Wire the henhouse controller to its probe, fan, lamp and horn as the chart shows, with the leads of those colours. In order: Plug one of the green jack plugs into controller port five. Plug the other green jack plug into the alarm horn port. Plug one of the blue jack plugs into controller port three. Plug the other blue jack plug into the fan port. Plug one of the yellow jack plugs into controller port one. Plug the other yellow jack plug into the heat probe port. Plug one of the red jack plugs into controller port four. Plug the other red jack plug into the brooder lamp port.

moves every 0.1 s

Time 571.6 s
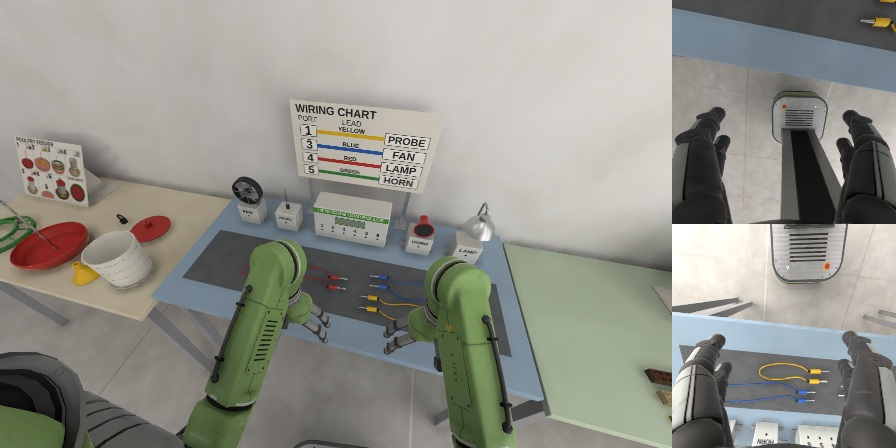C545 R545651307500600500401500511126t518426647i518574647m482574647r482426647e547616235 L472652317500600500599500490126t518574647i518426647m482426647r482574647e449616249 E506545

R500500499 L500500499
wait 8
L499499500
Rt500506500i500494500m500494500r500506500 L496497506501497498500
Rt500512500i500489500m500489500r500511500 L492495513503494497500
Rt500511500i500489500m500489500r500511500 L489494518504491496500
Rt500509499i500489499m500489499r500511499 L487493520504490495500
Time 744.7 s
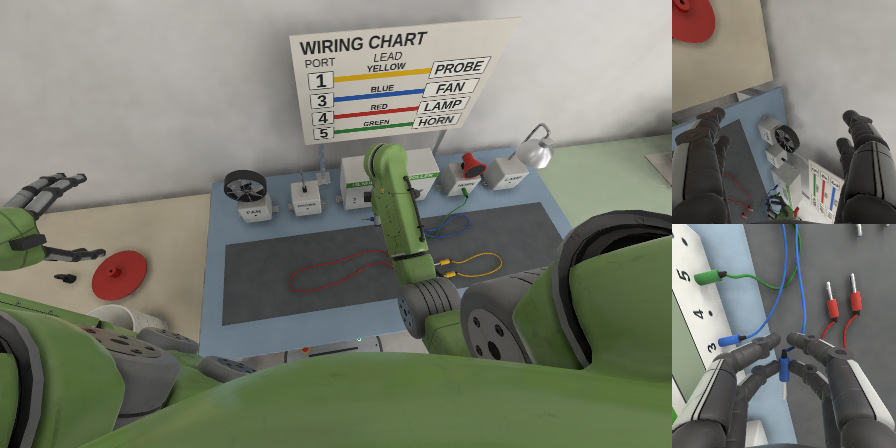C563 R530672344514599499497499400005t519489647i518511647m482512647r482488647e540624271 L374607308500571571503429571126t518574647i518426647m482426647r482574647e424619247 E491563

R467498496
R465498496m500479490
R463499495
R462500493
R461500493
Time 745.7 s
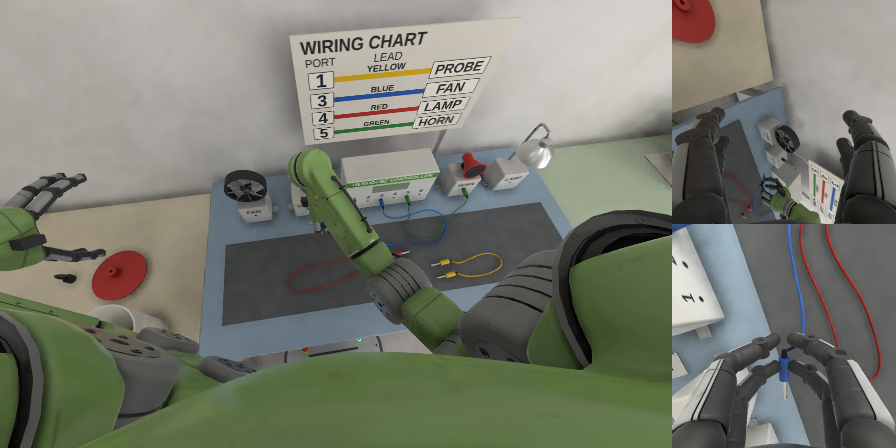C563 R491672339514599498488499401005t519489647i518511647m482511647r482488647e527623279 L374607308500571571503429571126t518574647i518426647m482426647r482574647e424619247 E491563

R458500491500517501500
R461499492500518501500
R464500493500518500500
R468500494500519500500m500478490
R472501495500519501500r500521490
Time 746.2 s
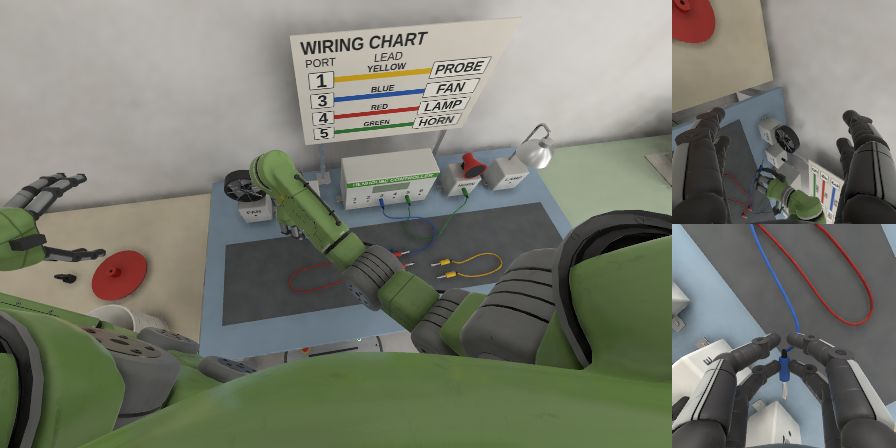C563 R469672335514599493454500411005t519489647i518511647m482511647r482489647e515622284 L374607308500571571503429571126t518574647i518426647m482426647r482574647e425619247 E491563

R474501495500519501500
R475502495500518501500m500478489
R476502496500518501500
R477502496500518501500
R479501496500518501500
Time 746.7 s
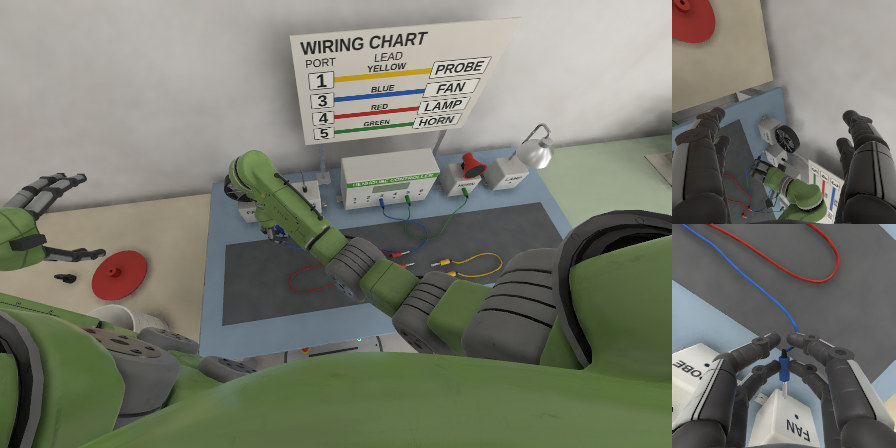C563 R456674332510599488428499431005t519489647i518511647m482511647r482489647e507622288 L374607308500571571503429571126t518574647i518426647m482426647r482574647e425619247 E491563

R480501496500517500500
R482501496500517500500r500521489
R483502497500516501500
R484503498501516501500
R485503498501515500500
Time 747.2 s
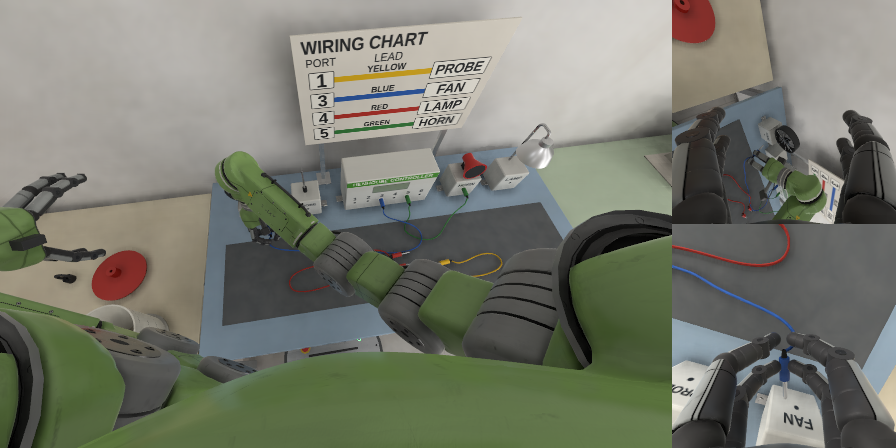C563 R446675331507599486411500455005t519489647i518511647m482511647r482489647e502620290 L374607308500571571503429571126t518574647i518426647m482426647r482574647e425619247 E491563

R486503498500514500500m500478488
R487502498500514501500
R487502499500513501500
R489503500500512501500
R490504501500510501500
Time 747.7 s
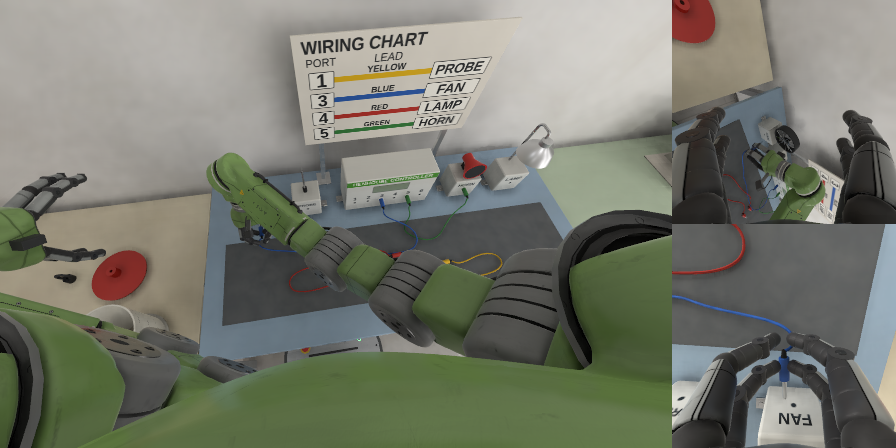C563 R439678331504599484403500477005t519489647i518511647m482511646r482489647e498618292 L374607308500571571503429571126t518574647i518426647m482426647r482574647e425619247 E491563

R490507503500507500500
R489508505501504500500
R493506503
hold
R501499499500500501500
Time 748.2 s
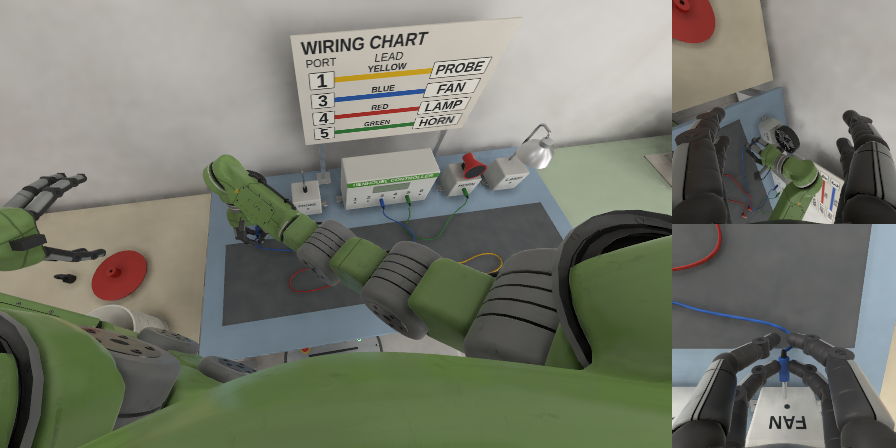C563 R435681332503599485402500482005t519489647i518511647m482511646r482489647e494615294 L375607308500571571503429571126t518574647i518426647m482426647r482574647e425619247 E491563

Rm500478489
hold
Rr500522489
hold
R501499500
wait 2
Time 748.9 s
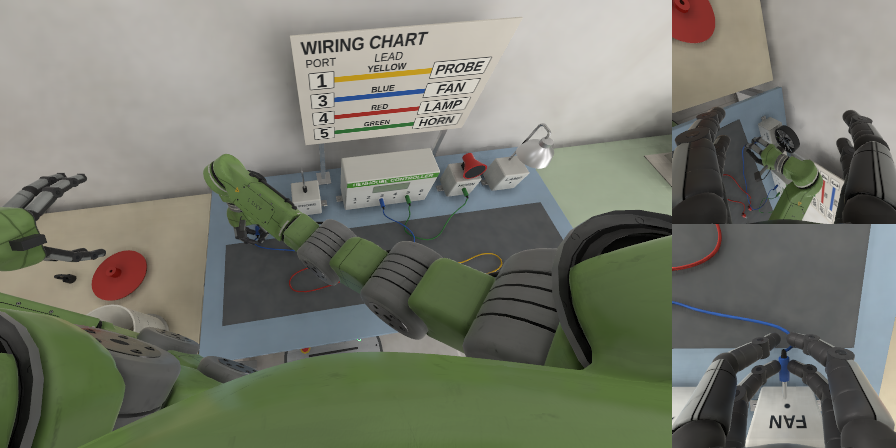C563 R435680333503599484402500482005t519489647i518511647m482511646r482489647e494615294 L374607308500571571503429571126t518574647i518426647m482426647r482574647e425619247 E491563

R501499499r500522488
hold
hold
R500499500
R498499501
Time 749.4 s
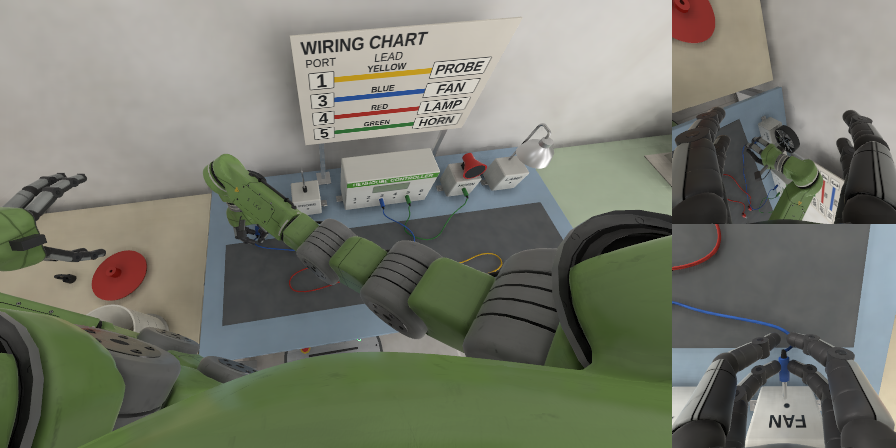C563 R435680333503599484402500482005t519489647i518511647m482511646r482489646e494614295 L374607308500571571503429571126t518574647i518426647m482426647r482574647e425619247 E491563

R497499502
R498499503r500522489
R499499504
R500498505
R500498505
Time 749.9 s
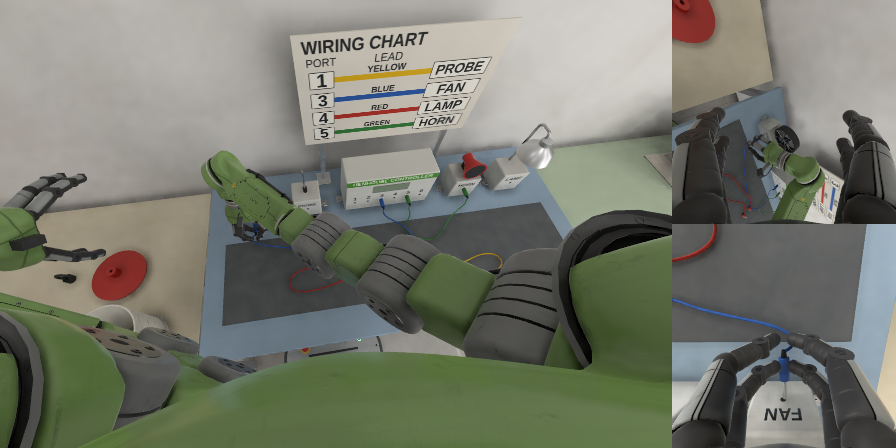C563 R433680335503599484402500482005t519489647i518511647m482511646r482489646e492611296 L374607308500571571503429571126t518574647i518426647m482426647r482574647e425619247 E491563

R501499504
R501499504
R501499504
R500499504502500501500r500523489
R500500503504500501500
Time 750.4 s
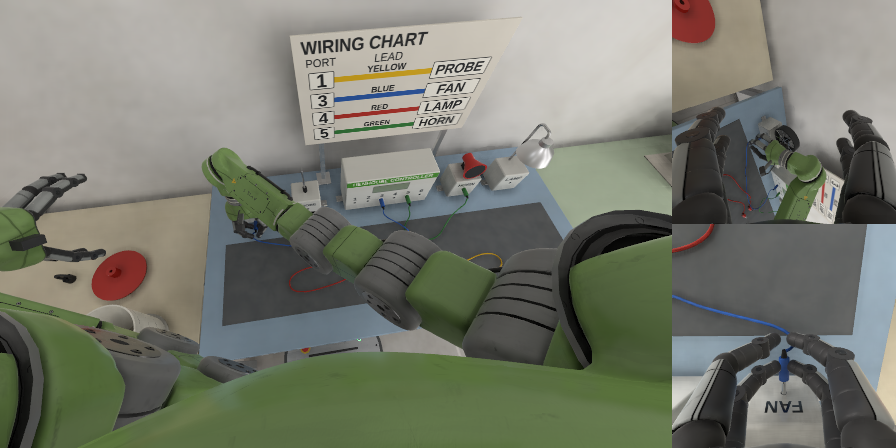C563 R433681338502599486402500482005t519489647i518511647m482511646r482489646e491609298 L374607308500571571503429571126t518574647i518426647m482426647r482574647e425619247 E491563

R500500502507500501500
R500499502508500501500
R501500503508500502500
R500500504508499502500
R500500504507499501500
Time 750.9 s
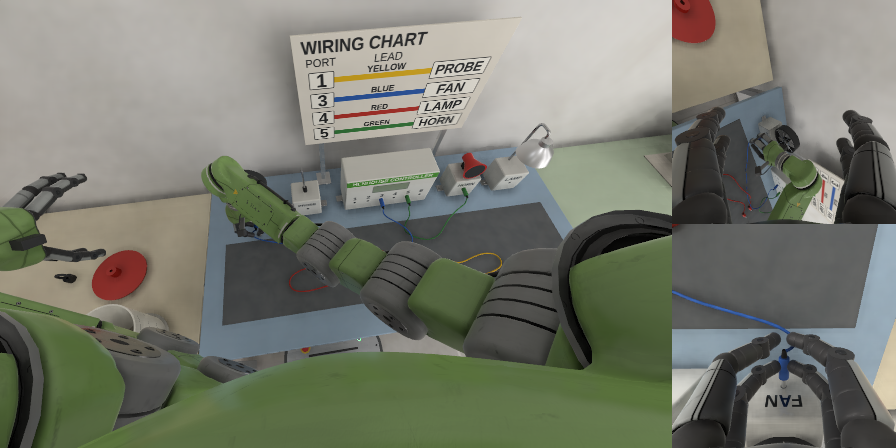C563 R433681339500600498402500482005t519489647i518511647m482511646r482488647e494615294 L374607308500571571503429571126t518574647i518426647m482426647r482574647e425619247 E491563

R500499502505500501500
Rm500479490
hold
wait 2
R501499500t500495500i500504500m500483491r500519490
R501499498t500492500i500508500m500488492r500515491
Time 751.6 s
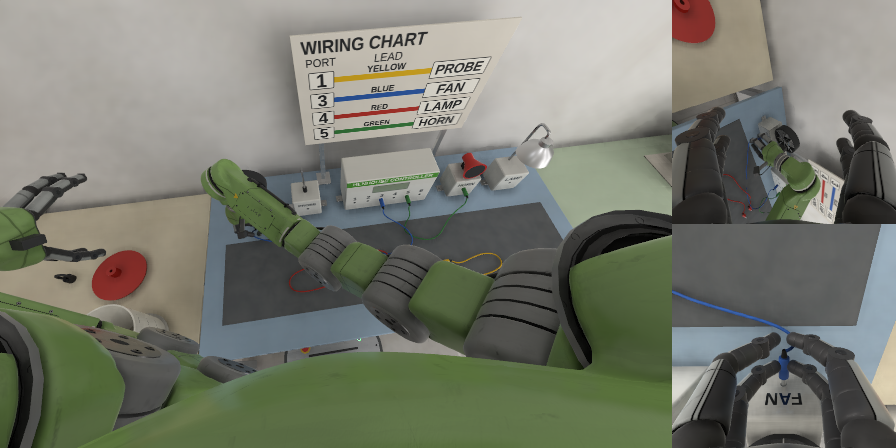C563 R433681340499600501402500482007t519488647i518511647m482511646r482489647e495617292 L374607308500571571503429571126t518574647i518426647m482426647r482574647e425619247 E491563

R501499496m500489492r500514491
R501500494i500507500m500490492r500512492
R502501491i500503500m500492494r500510493
R503502488i500501500m500495497r500508495
R503503488m500497499r500506497
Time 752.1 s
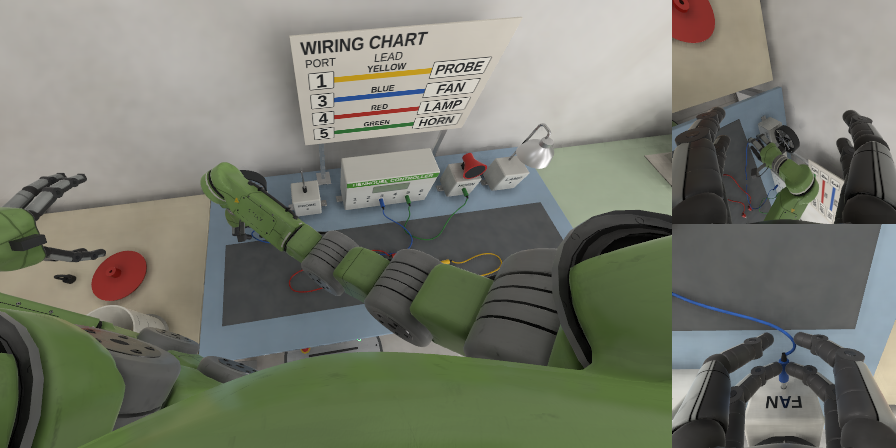C563 R433681337499600502402499482021t519481647i518519646m482509642r482490643e496619290 L374607308500571571503429571126t518574647i518426647m482426647r482574647e425619246 E491563

R502504490m500499500r500505498
R502503493m500501501r500503499
Ri500499500m500504502r500501500
Rm500506503r500497502
Rm500508504r500495503
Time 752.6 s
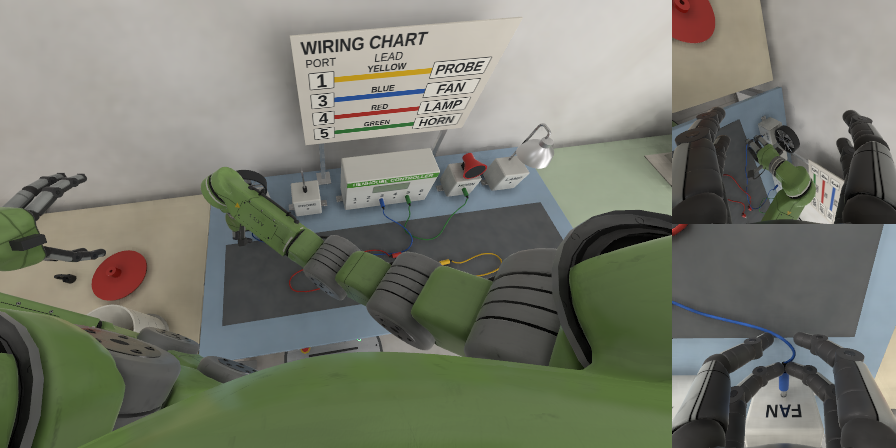C563 R434682335499600502402500482021t519481647i518519646m482509643r482492642e497620289 L374607308500571571503429571126t518574647i518426647m482426647r482574647e425619247 E491563

Rm500509504r500493504
R501500498m500510504r500493503
Rt500498500i500502500m500512503r500491502
Ri500503500m500511502
Rt500498500m500504500
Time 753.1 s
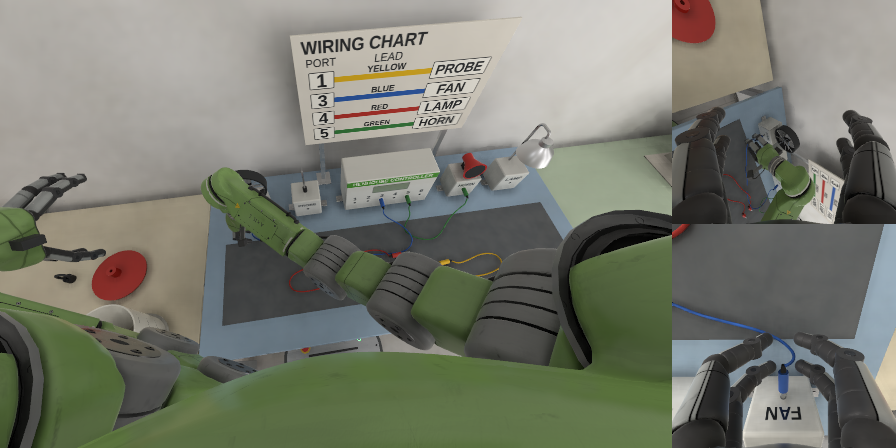C563 R433682335499600501402500482023t519480647i518519646m482522647r482481646e497620289 L374607308500571571503429571126t518574647i518426647m482426647r482574647e425619247 E491563

Rm500499499
hold
hold
hold
R502499498t500505500i500495500m500495500r500505500
R503499498
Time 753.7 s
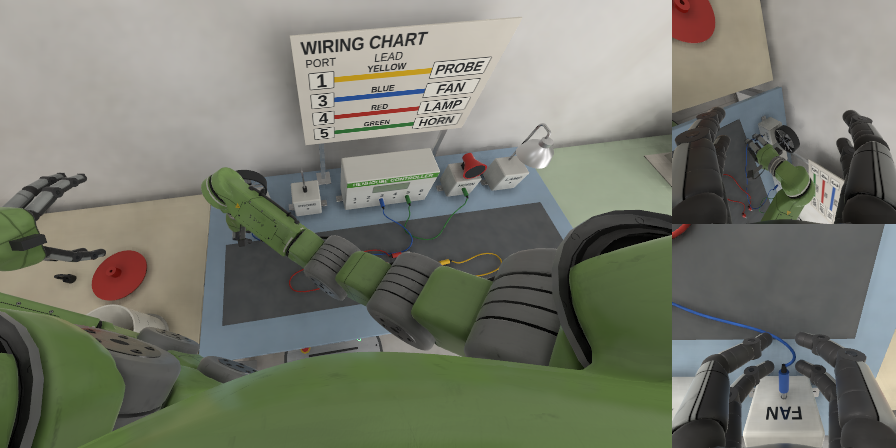C563 R434682334499600501402500482022t519482647i518519647m482520646r482481647e497621289 L374607308500571571503429571126t518574647i518426647m482426647r482574647e425619247 E491563

Rt500505500i500495500
Rt500505500i500495500m500495500r500505500
Rt500505500i500495500m500495500r500505500
Rt500505500i500495500m500495500r500505500
Rt500505500i500495500m500494500r500505500
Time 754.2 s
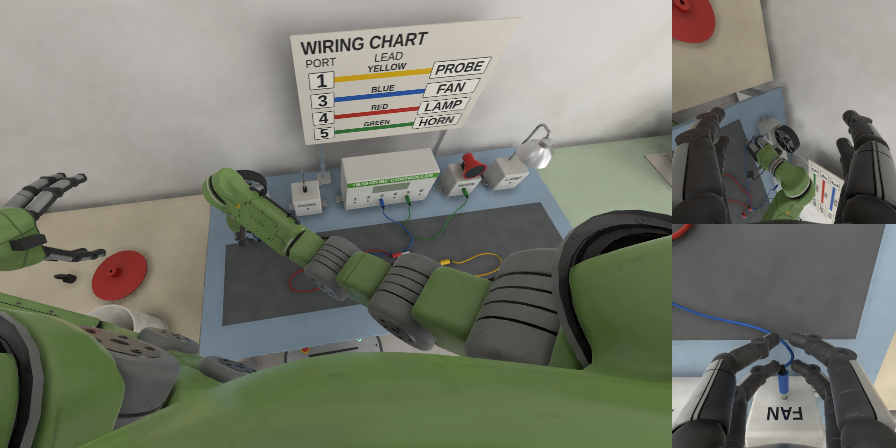C563 R434682334499600501402499482007t519489647i518512647m482515647r482488647e497621288 L374607308500571571503429571126t518574647i518426647m482426647r482574647e425619247 E491563

Rt500505500i500495500m500494500r500505500
Rt500505500i500495500m500493499r500500499
Rt500505500i500495500m500492499r500500499
R501500501t500505500i500495500m500491498
R501500503t500506500i500494500m500491499
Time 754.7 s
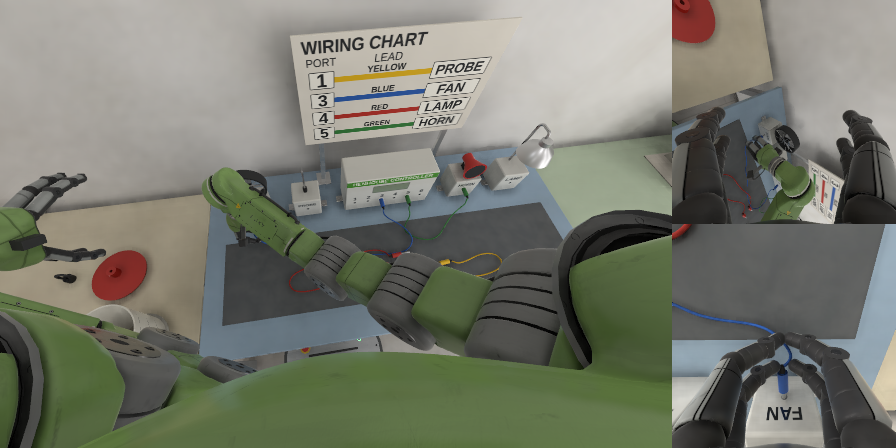C563 R434682335499600501402499482000t519495648i518508648m482512648r482487647e497621289 L374607308500571571503429571126t518574647i518426647m482426647r482574647e425619247 E491563

R501499505i500493499m500497498r500501500
R501498506t500505498i500493497m500492497r500504499
R501499505t500514492i500479489m500479490r500518493
R501499506t500524485i500467479m500467481r500531483
R501498507t500530479i500458469m500459471r500539474
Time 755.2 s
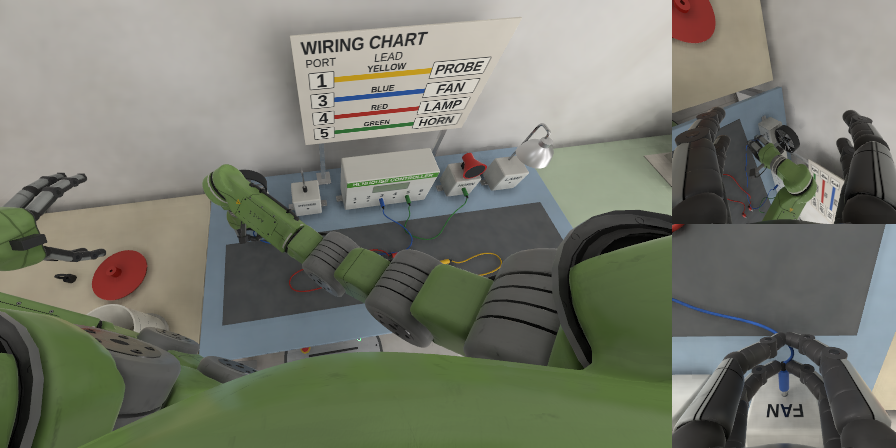C563 R434682337499600501402500482000t519497647i518507648m482508647r482490646e496619291 L374607308500571571503429571126t518574647i518426647m482426647r482574647e425619247 E491563

R500498509t500529481r500538475
R500498509m500461472
R500498510m500462473r500535477
R500498510
R500498509
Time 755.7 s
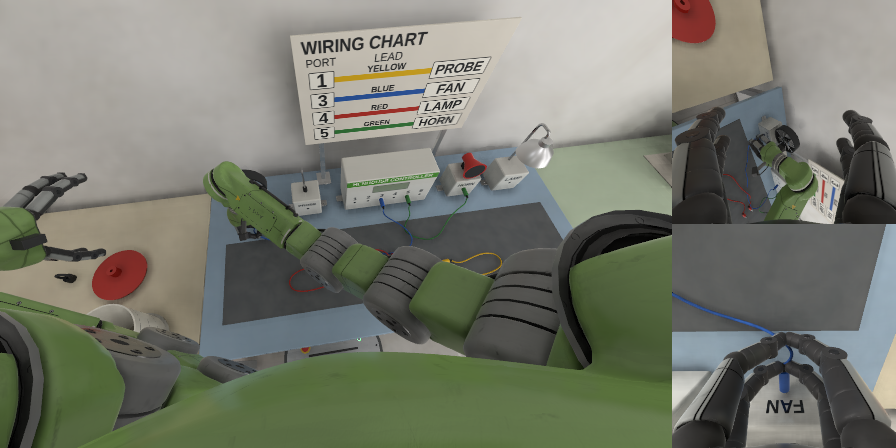C563 R433683339500600500402500482000t519498647i518507648m482507646r482492645e496618292 L374607308500571571503429571126t518574647i518426647m482426647r482574647e425619247 E491563

R501497507
hold
R501498505
hold
hold
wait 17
